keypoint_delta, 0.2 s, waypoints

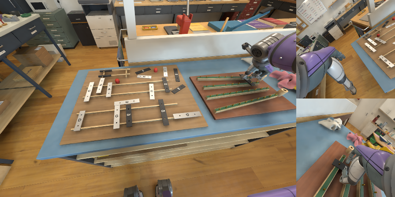R 562 374 432, -1 100 2, 99 1 15, 13, tips 18 27 107, 18 65 109, 6 45 63, -10 43 56. L -475 149 116, 0 100 0, 14 0 -99, 96, tips 15 12 123, 21 -106 124, 4 -106 125, -13 -107 122. Base. Head -8 52. Camera 412, 0 79 62, 100 0 0

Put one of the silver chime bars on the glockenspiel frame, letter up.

R500488500496500499504500501t499498500i499504499m500499506r500498506 L500500500
